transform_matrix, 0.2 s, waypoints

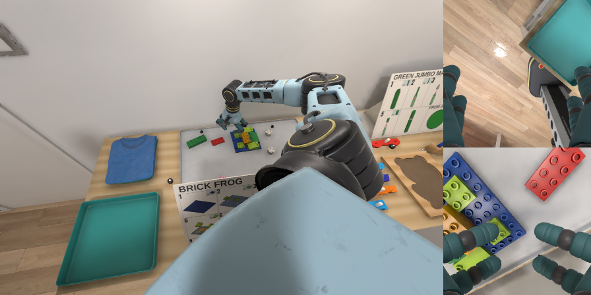R 429 -488 51, 0 -1 -100, 97 26 0, 29, tips 19 -23 109, 19 23 109, -19 23 109, -19 -24 109. L 456 341 370, 0 0 -100, 0 -100 0, 112, tips 19 66 131, 19 -66 131, -19 -66 131, -19 66 131. Base. Head -48 55. Camera 102 -54 677, 38 -43 -82, -74 -67 0
right matrix: -0.259 0.966 -0.001 0.429 0.966 0.259 -0.006 -0.488 -0.006 -0.002 -1.000 0.051; gripper: 0.029; thumb: 0.019 -0.023 0.109; index: 0.019 0.023 0.109; middle: -0.019 0.023 0.109; ring: -0.019 -0.024 0.109
left matrix: 1.000 0.000 -0.002 0.456 0.000 -1.000 0.000 0.341 -0.002 0.000 -1.000 0.370; gripper: 0.112; thumb: 0.019 0.066 0.131; index: 0.019 -0.066 0.131; middle: -0.019 -0.066 0.131; ring: -0.019 0.066 0.131
base: 0.000 0.000 0.000
head: -0.837 0.959

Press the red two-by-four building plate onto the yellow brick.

right matrix: 0.174 0.985 -0.004 0.442 0.985 -0.174 -0.005 -0.446 -0.005 -0.003 -1.000 0.045; gripper: 0.033; thumb: 0.019 -0.024 0.110; index: 0.019 0.025 0.109; middle: -0.019 0.024 0.109; ring: -0.019 -0.025 0.109
